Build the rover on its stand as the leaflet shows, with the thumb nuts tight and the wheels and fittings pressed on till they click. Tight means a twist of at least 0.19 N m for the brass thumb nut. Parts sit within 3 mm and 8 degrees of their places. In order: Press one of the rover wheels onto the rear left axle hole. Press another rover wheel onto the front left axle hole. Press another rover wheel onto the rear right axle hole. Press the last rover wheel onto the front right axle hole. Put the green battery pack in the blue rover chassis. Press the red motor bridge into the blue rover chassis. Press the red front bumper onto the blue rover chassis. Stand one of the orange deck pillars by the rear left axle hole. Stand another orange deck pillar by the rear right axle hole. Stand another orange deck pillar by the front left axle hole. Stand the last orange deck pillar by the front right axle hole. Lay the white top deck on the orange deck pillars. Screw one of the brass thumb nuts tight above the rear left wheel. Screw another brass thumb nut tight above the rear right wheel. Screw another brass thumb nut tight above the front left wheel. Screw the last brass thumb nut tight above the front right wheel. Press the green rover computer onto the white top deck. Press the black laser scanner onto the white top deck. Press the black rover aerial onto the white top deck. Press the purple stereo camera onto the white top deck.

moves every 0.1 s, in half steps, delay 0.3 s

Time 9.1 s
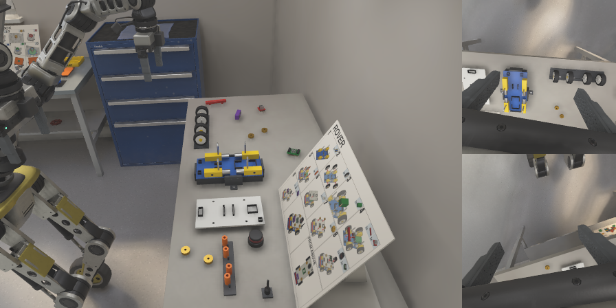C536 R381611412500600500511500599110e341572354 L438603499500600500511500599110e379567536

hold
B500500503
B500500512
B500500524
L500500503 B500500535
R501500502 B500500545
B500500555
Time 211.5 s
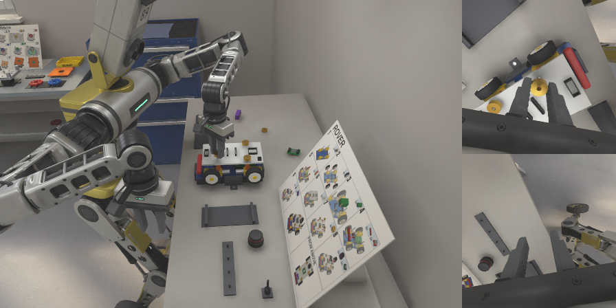C536 R453646378500600499401500517033e386610359 L486660466500600500429499571023e501597536

hold
hold
L500506503
L500510503
L498512501
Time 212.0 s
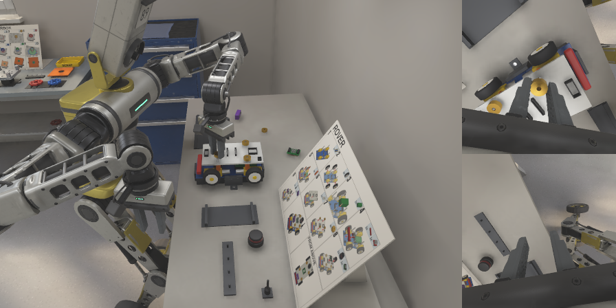C536 R453646378500600499401500517033e386610359 L486660465499600500429500570023e501597536

L498512501
L500512500
L500512500
L500508500
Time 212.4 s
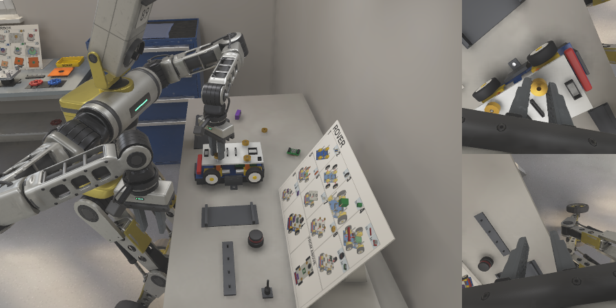C536 R453646378500600499401500517033e386610359 L486662466500600500429500570023e501598536

hold
L500502500
hold
L500502500500508500500
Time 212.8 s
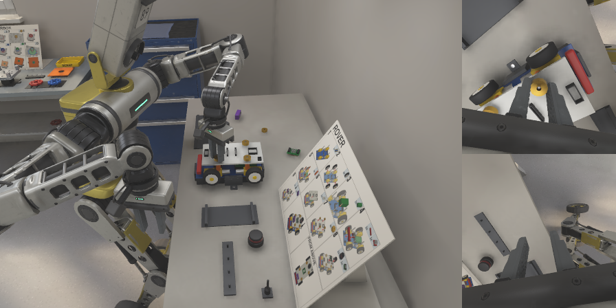C536 R453646378500600499401500517033e386610359 L485664466500600500429500570023e501598535

L500502500500548500500
L500502500500590500500
L500502500500608500500e504514502
L500502500500612500500
L500502500500612500500
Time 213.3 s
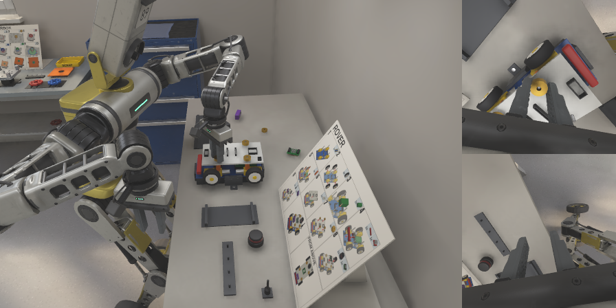C536 R453646378500600499401500517033e386610359 L485664466500600500458500591023e502601535

L500502500500612500500
L500502500500614500500e504516502
L500502500500614500500
L500502500500612500500e503514500
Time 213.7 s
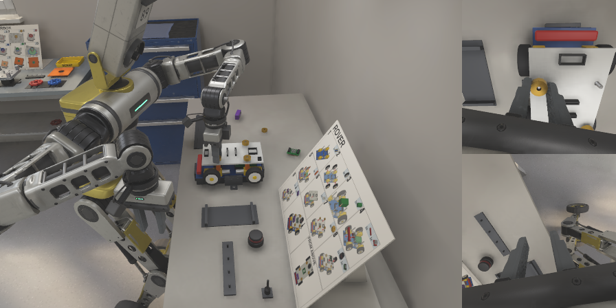C536 R453646378500600499401500517033e386610359 L485664466500600500540500591023e503604536

L500502500498610501500
L500502500500612500500e503510503
L501502502500612500500
L500502500501612502500
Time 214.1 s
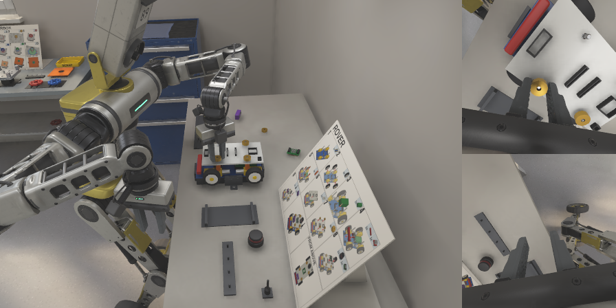C536 R453646378500600499401500517033e386610359 L486664466500600500596500529023e504607536

L500502500500610500500
L500502500500610500500e500506497
L500502500500612500500
L500502500500612500500
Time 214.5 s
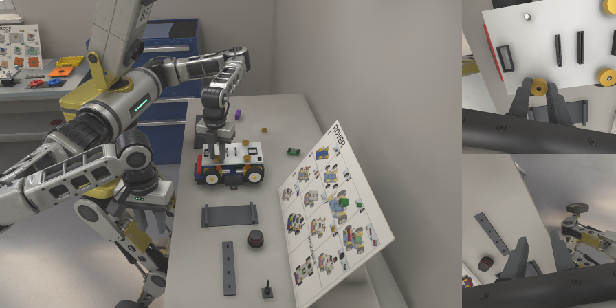C536 R453646378500600499401500517033e386610359 L486664466500600500585500447023e504610536

L500502500500612500500
L500502500500612500500e500506497
L500502500500610500500
L500504500500610500500
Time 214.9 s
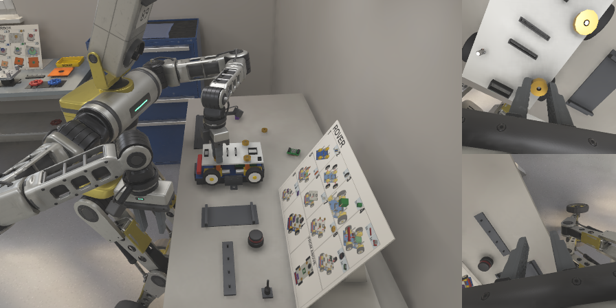C536 R453646378500600499401500517033e386610359 L486664466500600500515500401023e504613536

L500504500500612500500
L500504500500612500500
L500504500500612500500e500504500
L500504500500612500500
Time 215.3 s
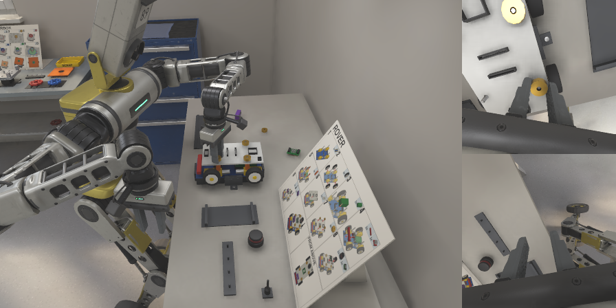C536 R453646378500600499401500517033e386610359 L486664466500600500435500424023e505614535

L500504500501594502510
L500504500500514500508
L500502500500428500500
L501498502500390500500e498486501
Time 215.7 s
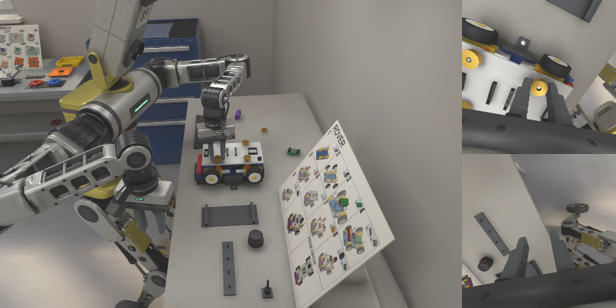C536 R453646378500600499401500517033e386610359 L486664466500600500400500494033e505616535

L501498502500384500500
L500500500500384500500
L500500500502384499500
L500500500502384499500e499486498
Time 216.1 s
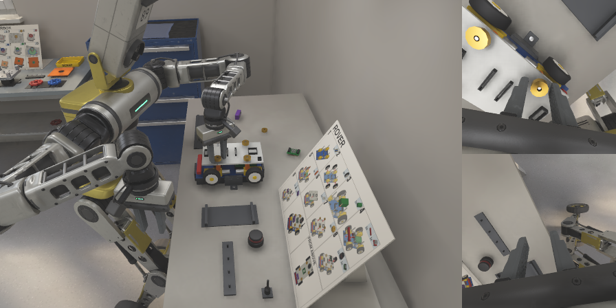C536 R453646378500600499401500517033e386610359 L486665466500600500427500431031e505614536

L500500500500384500500
L500500500500382500500
L500500500500382500500
L499500498500384500500e498486501
